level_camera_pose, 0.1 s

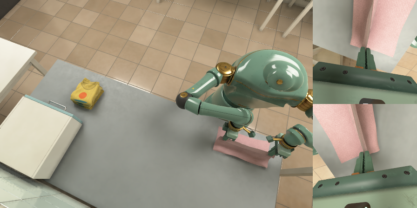R 363 987 212, -9 96 -26, -36 -28 -89, 2. L 592 988 128, -10 96 -26, 37 28 88, 2. Base. Camera 1060, -2 92 39, 100 2 0
R591747303491596474464472411002 L648747282490596474537528588002 B500500500

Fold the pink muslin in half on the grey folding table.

R592750306490595472464470412000 L649750285490595471537530588000
